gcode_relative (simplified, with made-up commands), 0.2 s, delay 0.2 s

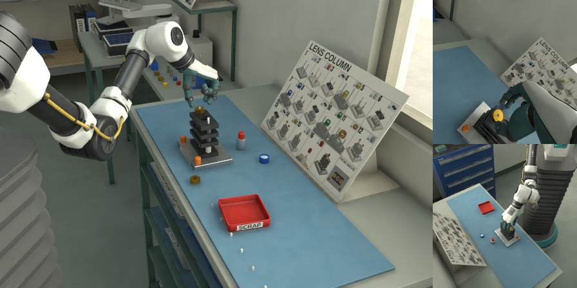R 590 -299 1028, 0 0 -100, 79 -61 0, 33, tips 15 23 124, 24 71 126, 6 71 125, -10 40 66, -21 39 59. Base. Camera -526 -709 1593, 82 27 -51, 31 -95 1

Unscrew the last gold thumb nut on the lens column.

G91 G1 X-0.5 Y0.0 Z-4.4 A0.0 B0.0 C0.0 S33.0
